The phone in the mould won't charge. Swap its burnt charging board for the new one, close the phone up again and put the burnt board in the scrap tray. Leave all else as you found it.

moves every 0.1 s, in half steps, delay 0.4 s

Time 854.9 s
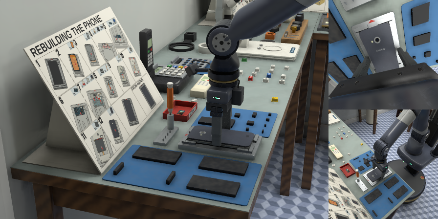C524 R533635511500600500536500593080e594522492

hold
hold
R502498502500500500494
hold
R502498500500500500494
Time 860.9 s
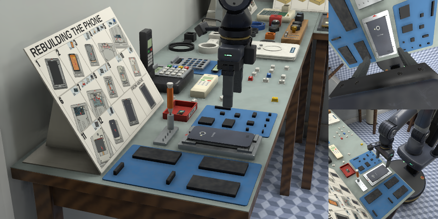C524 R538611508500600500536500593080e610515487

done
